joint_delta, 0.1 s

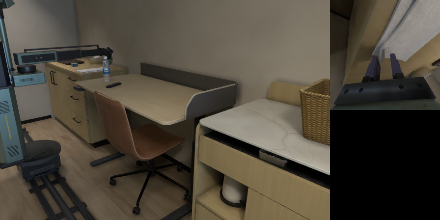R joints -6 210 210 25 -87 -38, 869 158 470, 1 42 -91, -69 66 30, 28. Torso joints 601. Base. Camera -420 -2339 915, 61 72 -33, 76 -65 0

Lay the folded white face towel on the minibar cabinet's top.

R501500500503500499500 T528
